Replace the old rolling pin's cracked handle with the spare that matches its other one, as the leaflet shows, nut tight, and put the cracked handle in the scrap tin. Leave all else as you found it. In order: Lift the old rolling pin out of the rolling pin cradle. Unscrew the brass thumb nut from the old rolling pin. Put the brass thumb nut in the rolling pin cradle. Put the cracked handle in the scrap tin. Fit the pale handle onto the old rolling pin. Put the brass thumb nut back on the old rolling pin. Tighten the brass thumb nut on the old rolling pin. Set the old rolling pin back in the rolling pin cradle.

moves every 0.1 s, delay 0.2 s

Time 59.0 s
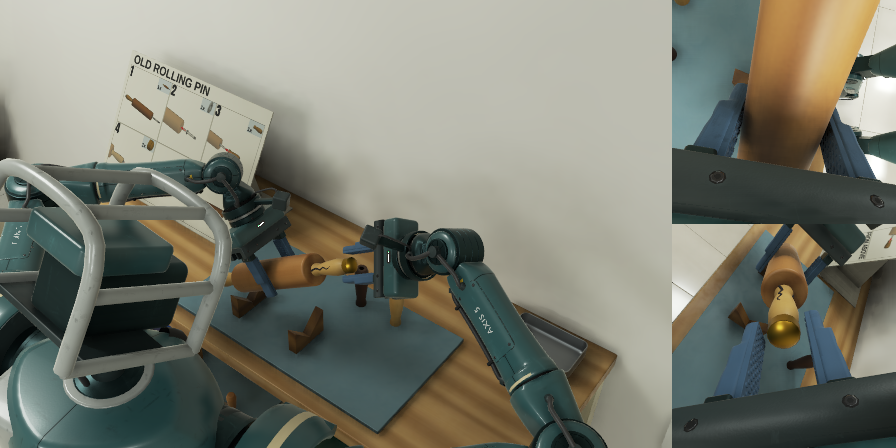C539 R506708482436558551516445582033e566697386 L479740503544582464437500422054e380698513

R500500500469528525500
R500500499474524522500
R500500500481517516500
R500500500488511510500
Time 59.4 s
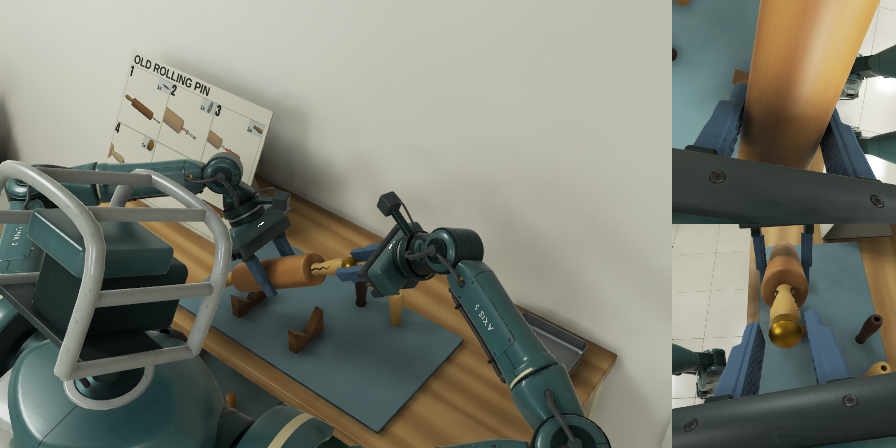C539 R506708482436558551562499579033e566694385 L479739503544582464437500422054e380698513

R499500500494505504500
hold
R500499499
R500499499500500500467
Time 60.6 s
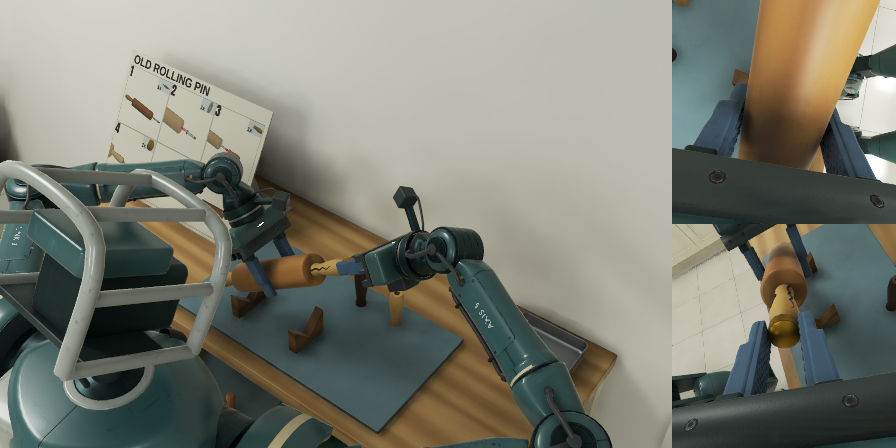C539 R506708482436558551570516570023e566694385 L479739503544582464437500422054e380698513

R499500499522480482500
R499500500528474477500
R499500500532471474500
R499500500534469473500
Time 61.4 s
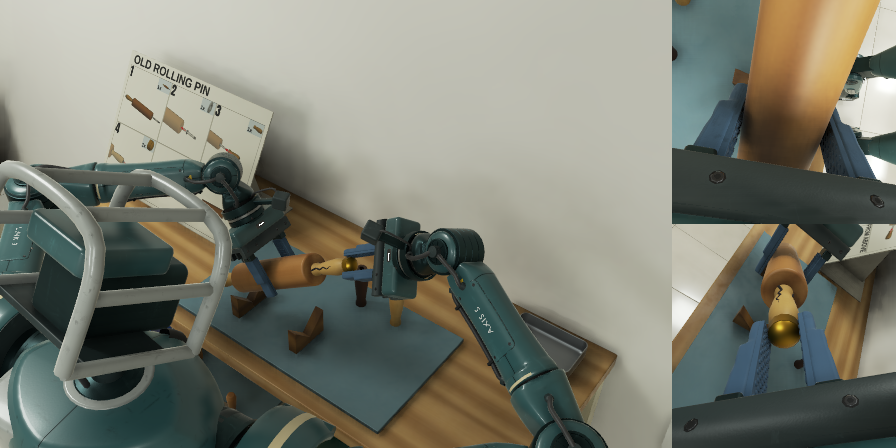C539 R506708482436557552493429570023e566699387 L480739503545582464438500422054e380698513

R500500500533469472500
R500500500534469472500e500505503
R500500499534470472500
R500499499534469472500
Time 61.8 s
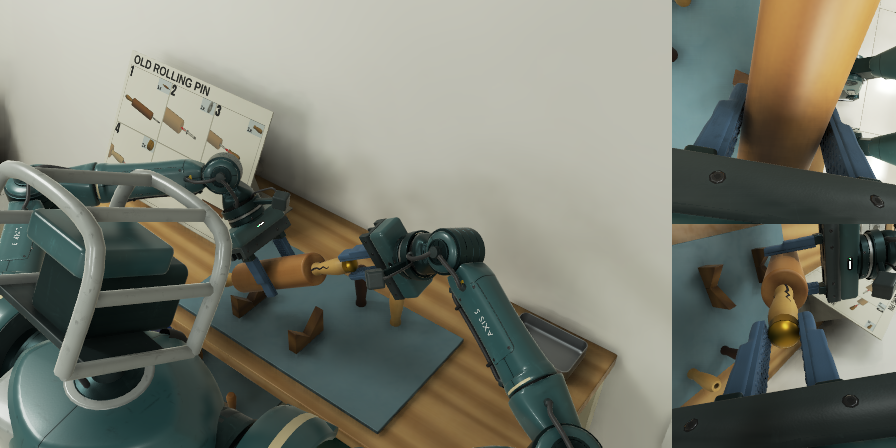C539 R506708482436557551441421516023e566703388 L480739503545582464438500422054e380698513

R500499499534469472500
R500499500534469472500
R500499499535469472500
R501499499534469473500
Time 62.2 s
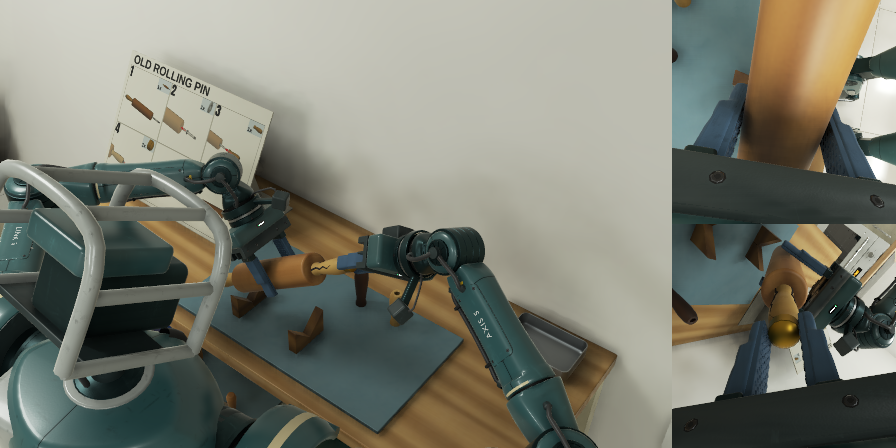C539 R506708482437558552423458452023e566706389 L480739503545582464437500422054e380698513

R501499499534469473500
R501499499534469473500e499505503
R500499499534469472500
R501499499534469472500
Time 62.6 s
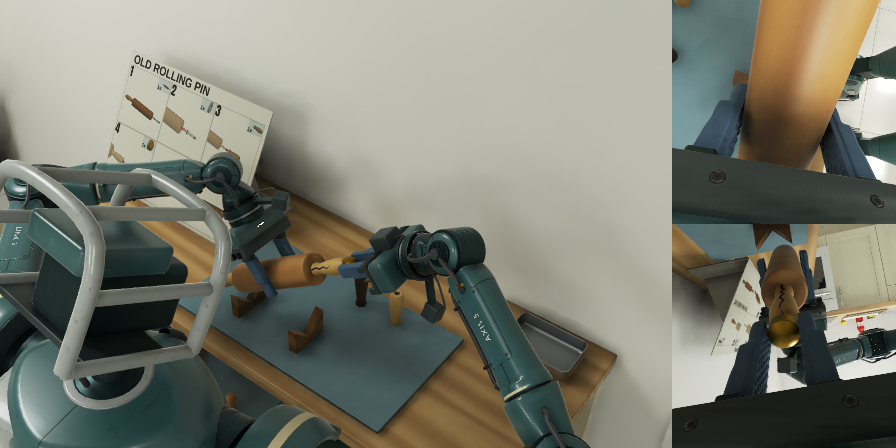C539 R506708482436557552449519416023e566709391 L480739503545582464437500422054e380698513

R501499499534468472500
R501499499534469473500
R500499498534469472500
R500499498534469472500
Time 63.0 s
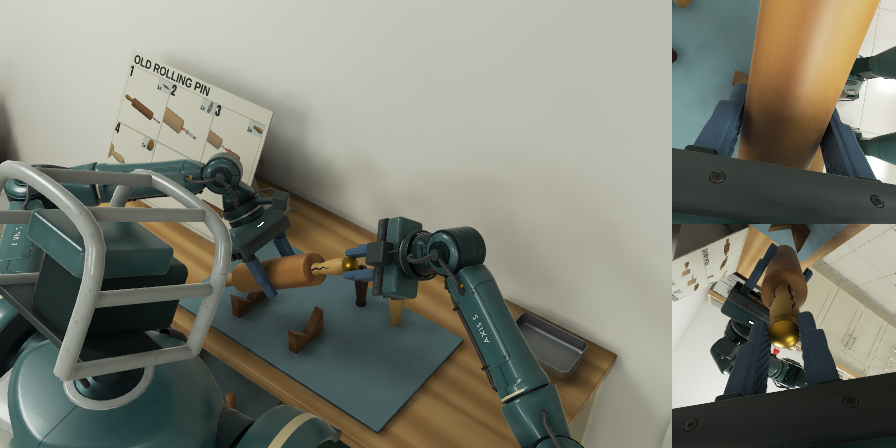C539 R506708482436557552504570429023e565713392 L480739503545582464437500422054e380698513

R500499499534469472500e499504502
R501499499534468472500
R501499498533469473500
R501499498529473476500
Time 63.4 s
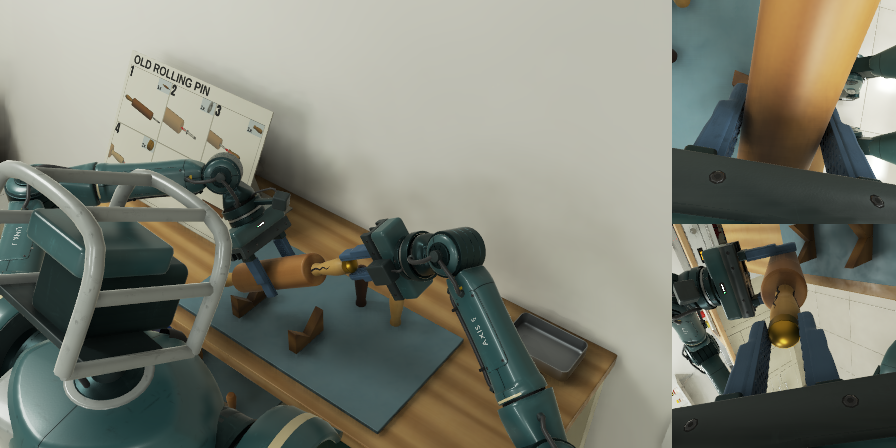C539 R506708482436557551562578491023e564715394 L480739503545582464437500422054e380698513

R501498499526477478500
R501498499519483484500
R501498498512489490500
R501499498506494495500
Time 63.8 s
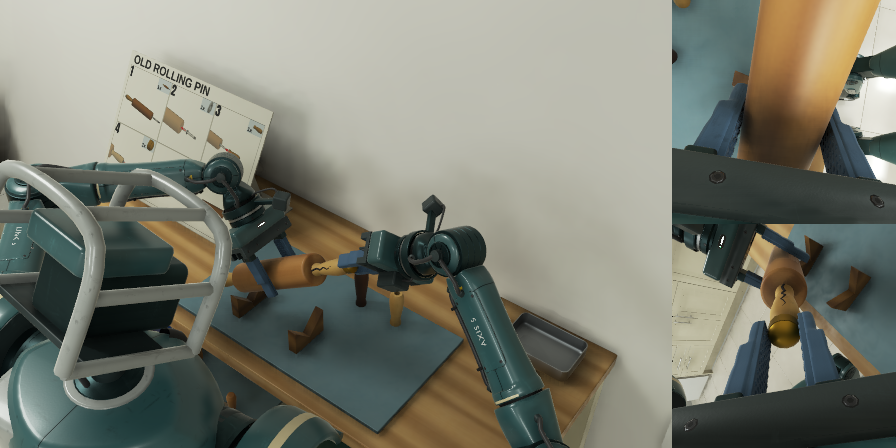C539 R506708482436557551576557532023e564718395 L480739503545582464437500422054e380698513

hold
hold
hold
R502498498
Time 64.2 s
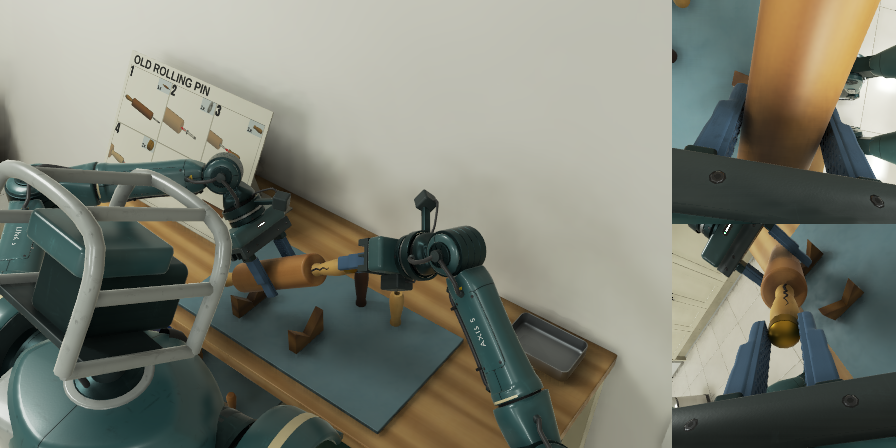C539 R506708481436557551576551539023e563718395 L480739503545582464437500422054e380698513

hold
R502497497
R503497497
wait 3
R501499499
R499500500499501500515
R499500500499501500509
hold
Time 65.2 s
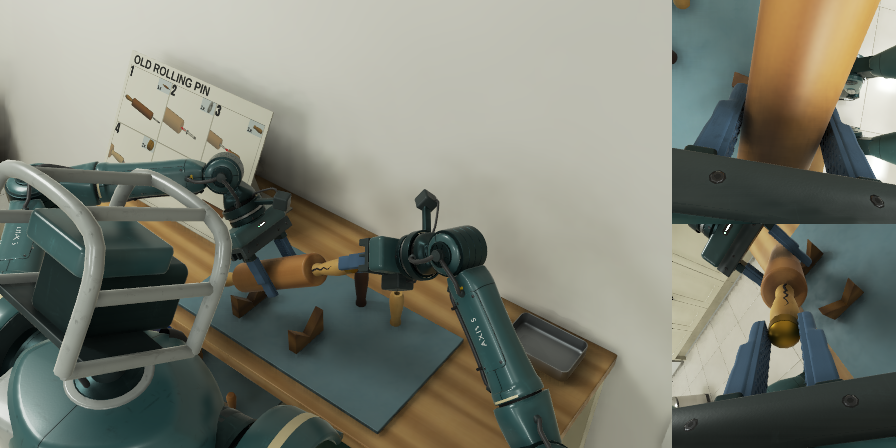C539 R506708481436557551577551539023e563718395 L480739503545582464437500422054e380698513

hold
R500501500499500501500
R500501500496503503500
R500500500492507507500
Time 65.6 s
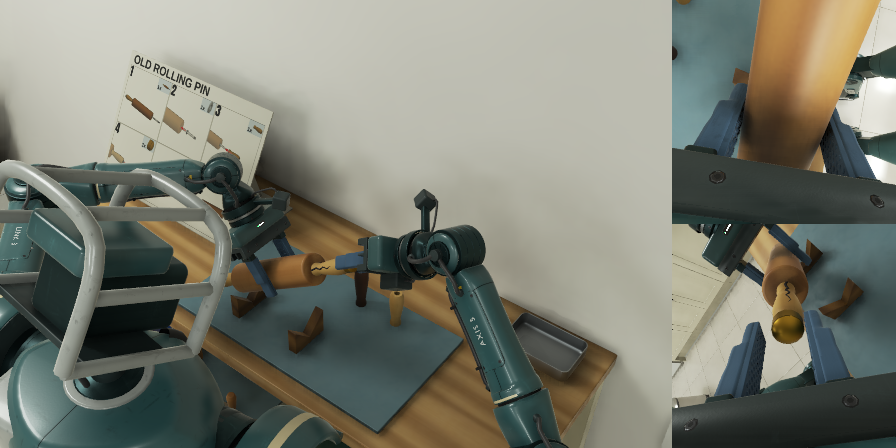C539 R506708481436558551577551539032e564718395 L480739504545582464438500422054e380698513

R500499500485514512500
R499500500478520518500
R499500500472525523500
R500500500469528526500
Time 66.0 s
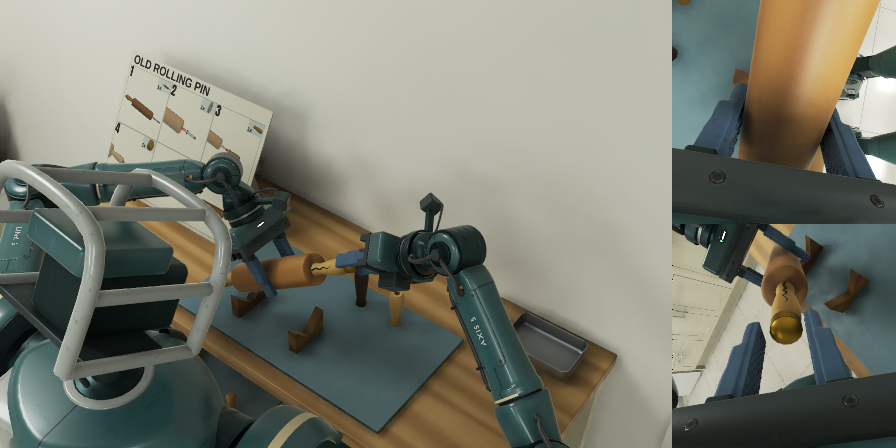C539 R506708482436558551573566518032e564717395 L480739503545582464438500422054e380698513

R500499500467531527500e503490494
R500500499466531527500
R500500499466531528500
R500500500466531528500
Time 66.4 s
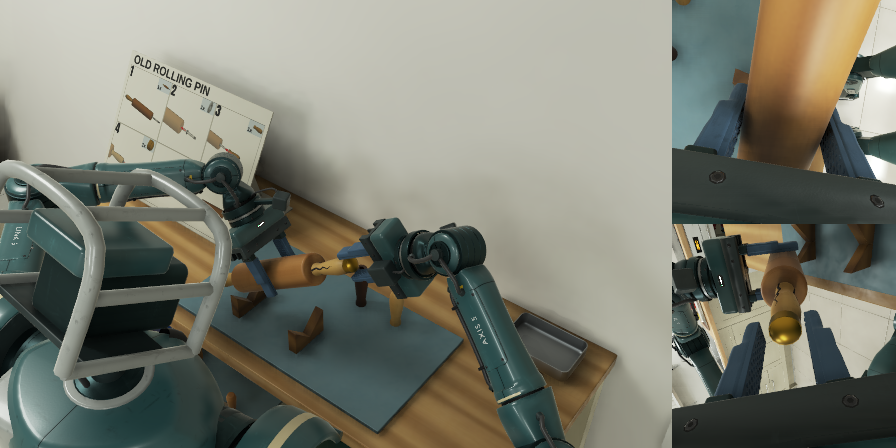C539 R506708482436557551540582459032e565714393 L480739503544582464438500422054e380698513

R499500500466530527500
R499500500465531528500
R500500500466531528500
R500500500466531528500e502490494
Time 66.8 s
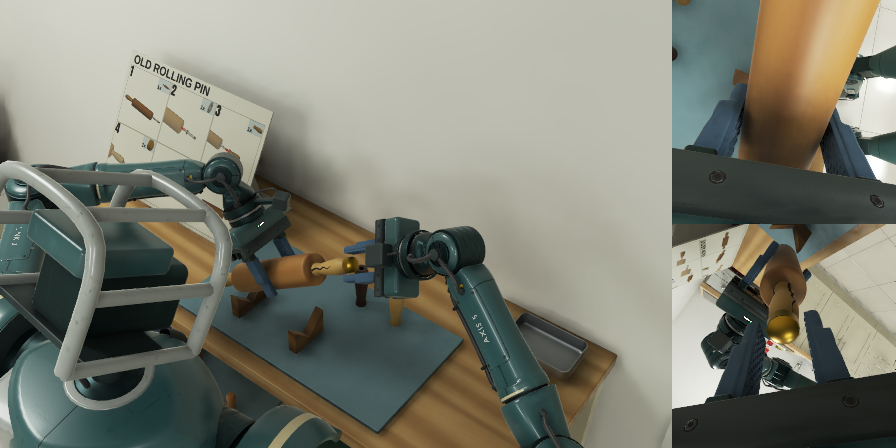C539 R506708482436557551483554418032e565711392 L480739503545582464438500422054e380698513

R500500500466530527500
R500499500467530527500
R500500500466531527500
R500501499466531528500
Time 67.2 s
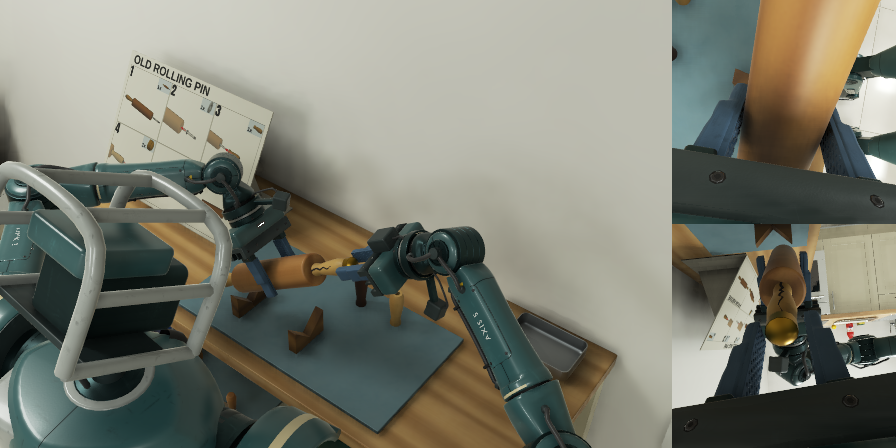C539 R506708482436557551435495424032e566707390 L480739503545582464438500422054e380698513

R500500500466531528500
R499500500466531527500
R500500500466531527500
R500500500467530527500
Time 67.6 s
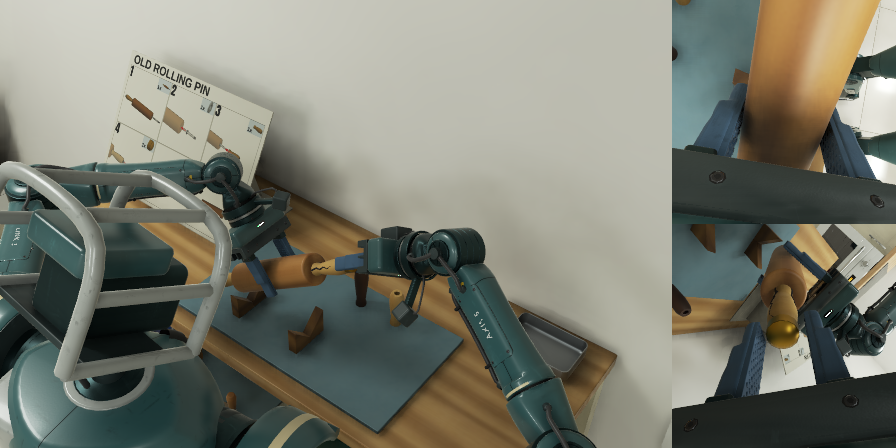C539 R506708482436557551425439474032e566704389 L480739503545582464438500422054e380698513

R500500500469527525500e500491496
R499500500474524521500
R499500500481517515500
R499500499488511510500
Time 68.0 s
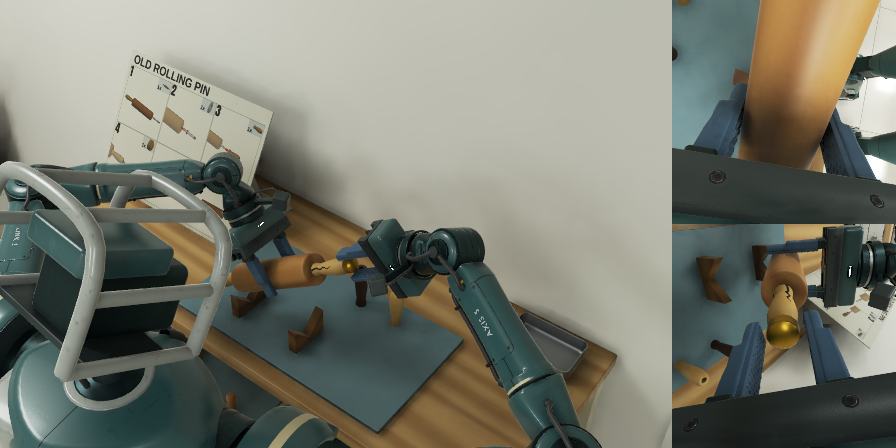C539 R506708482436558551454418535032e566701388 L480739503545582464438500422054e380698513

R500499499494505505500
R500500499
R500500500
hold
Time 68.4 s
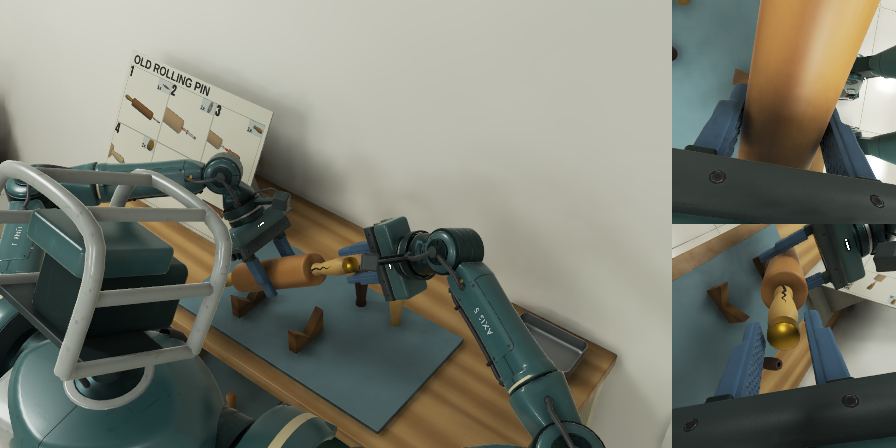C539 R506708482436558551470420553032e566700387 L480739503545582464438500422054e380698513

R500500500500501500500
R500500500496504503500
R500500499491508508500
R499500499483515514500
R500500500476522519500
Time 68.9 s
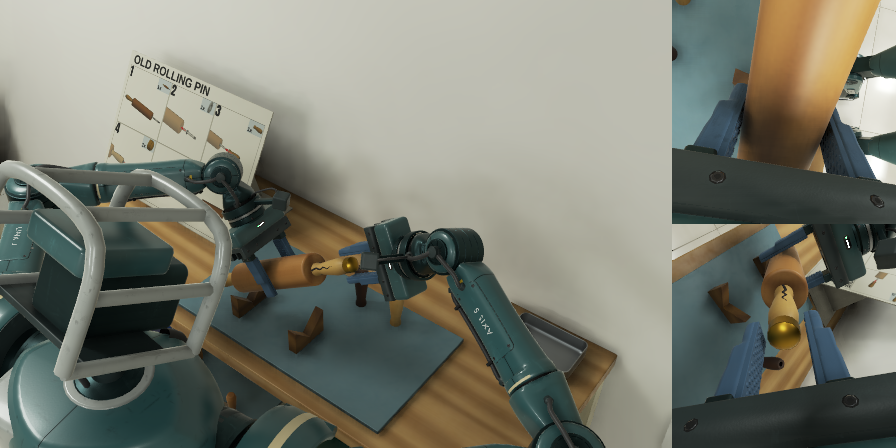C539 R506708482436558551475422557032e566700387 L480739503545582464438500422054e380698513

R500499500472526523500
R500500500470527524500
R500500499469527525500
R500500500470527525500
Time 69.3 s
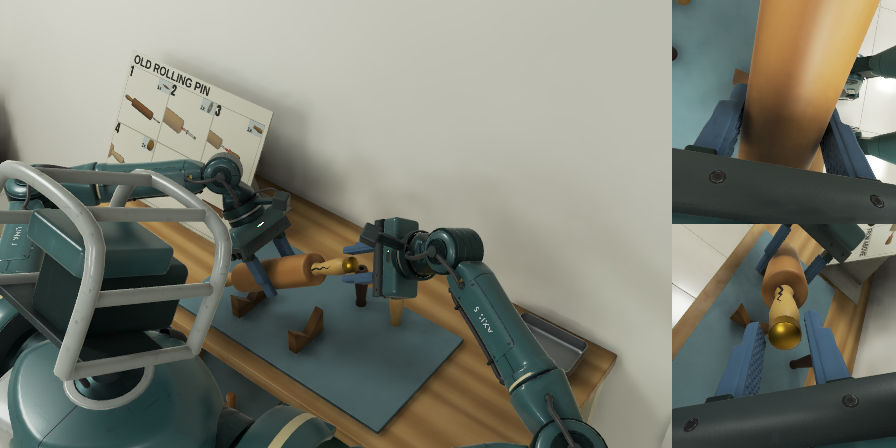C539 R506708482436557551517445582032e566697386 L480739503545582464438500422054e380698513

R500500499471527524500
R500500499473524522500e499489497
R500499500479519517500
R500499500486512511500
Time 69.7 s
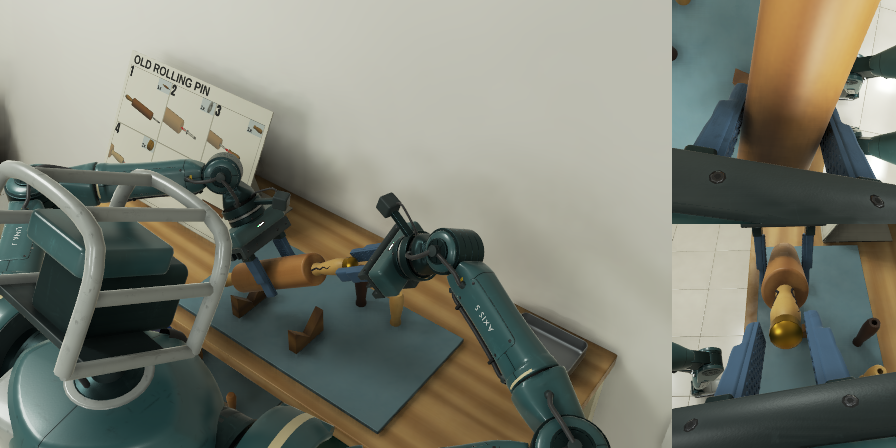C539 R506708482436557551564502577032e566694385 L480739503545582464438500422054e380698513

R500500499493506506500
hold
R500500500500500500500
R499500500500500499467
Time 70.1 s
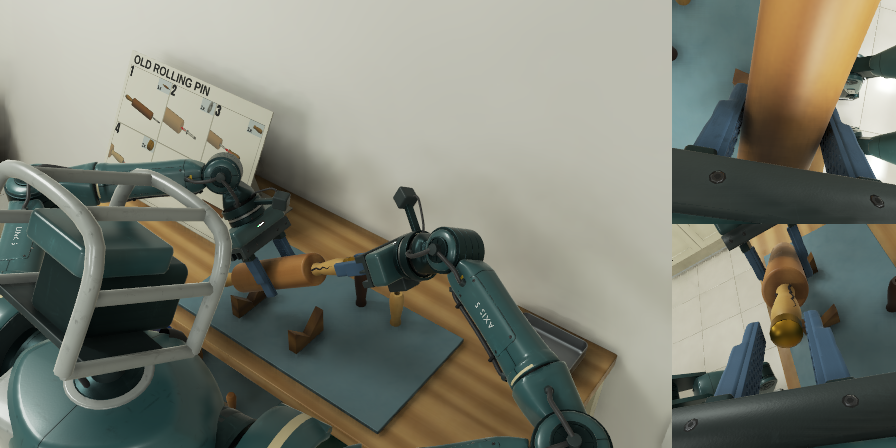C539 R506708482436557551571519568032e566693385 L480739503545582464438500422054e380698513

hold
hold
hold
hold
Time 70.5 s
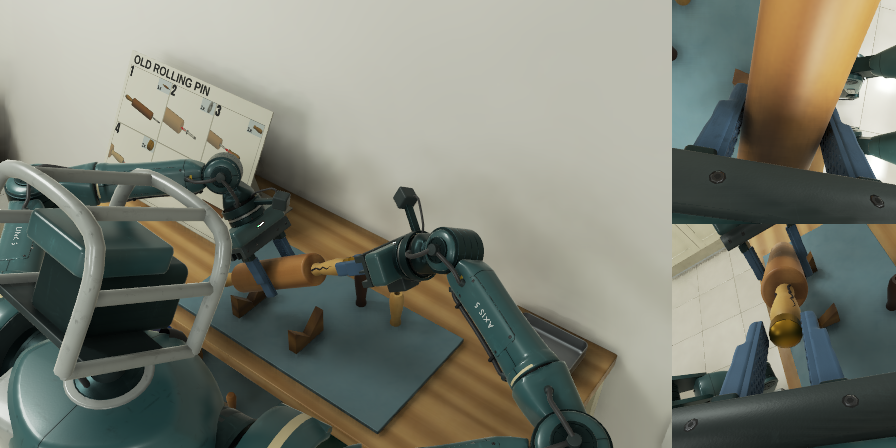C539 R506708482436558551571519568024e566693385 L480739503545582464437500422054e380698513

hold
R500499499504496497500
R500499499508492494500
R500500500515486488500
R500500500522480483500
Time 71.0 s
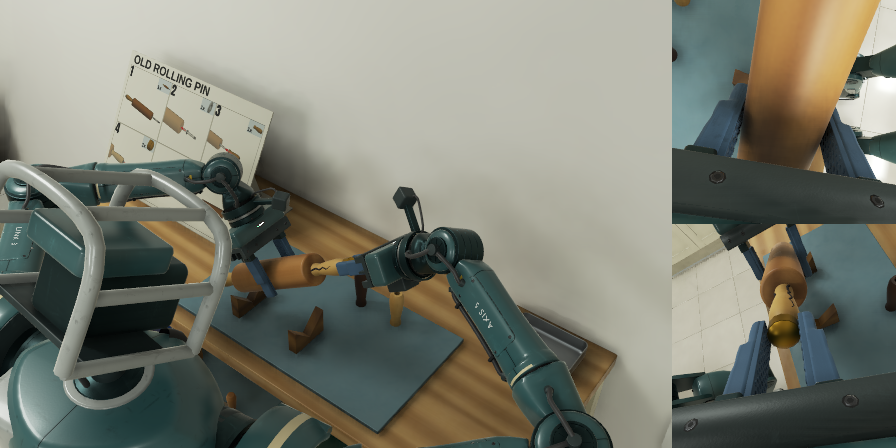C539 R506708482436558551569514571023e566693385 L480739503545582464437500422054e380698513

R500499499528474477500
R500499499532471474500
R500499499533469473500 L499499500500500500500
R500500499534468472500
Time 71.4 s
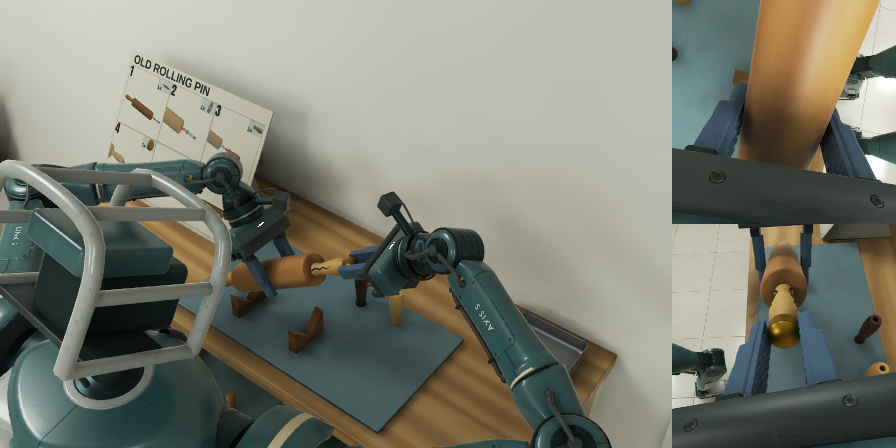C539 R506708482436558551543471586023e566696386 L480739503545582464437500422054e380698513

R501500499534469472500
R501499498534469473500
R501499498534469473500
R501499499534469472500
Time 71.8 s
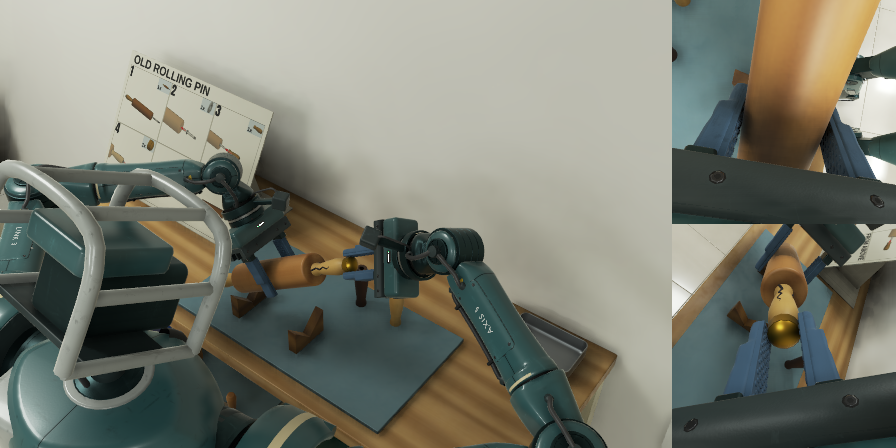C539 R506708482436557551479423560023e566700387 L480739503545582464438500422054e380698513

R501499499534469472500e500505502 L499499501
R501499499534469472500
R501498499535469472500
R501498499534470472500
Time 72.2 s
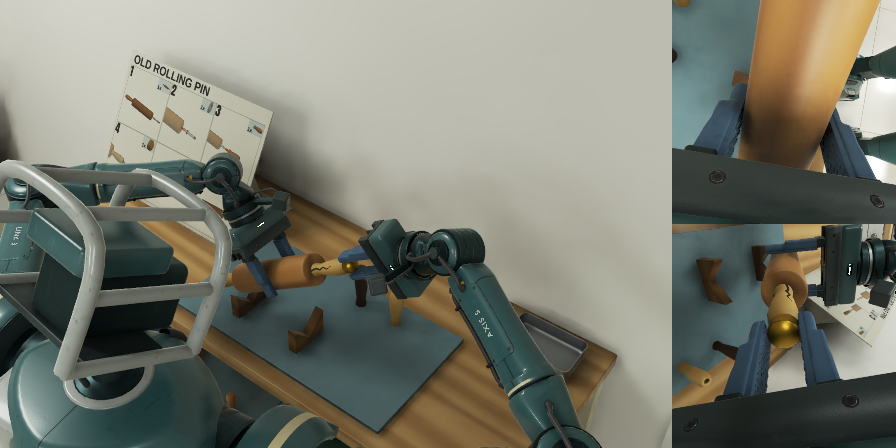C539 R506708482436557551437423507023e566703388 L480739503545582464437500422054e380698513

R502498499534469472500
R502498499534469472500
R502499498534469472500
R501498498534469472500
